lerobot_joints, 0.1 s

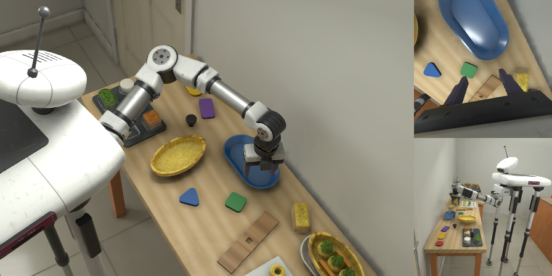R joints -18 109 88 103 71 88 41, 640 -280 132, 0 1 -100, 81 -59 -1, 70. Torso joints 605. Base. Camera -113 -763 1418, 45 42 -79, 73 -69 5
{"j1.pos": -18.3, "j2.pos": 108.6, "j3.pos": 88.4, "j4.pos": 103.4, "j5.pos": 71.4, "j6.pos": 87.7, "j7.pos": 41.3, "grip.pos": 63, "t1.pos": 604.8, "forward.pos": 0.0, "left.pos": 0.0, "turn_left.pos": 0.0}

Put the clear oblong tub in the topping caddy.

{"j1.pos": -9.7, "j2.pos": 107.6, "j3.pos": 90.5, "j4.pos": 94.9, "j5.pos": 72.6, "j6.pos": 88.0, "j7.pos": 43.3, "grip.pos": 63, "t1.pos": 604.8, "forward.pos": 0.0, "left.pos": 0.1, "turn_left.pos": 0.0}
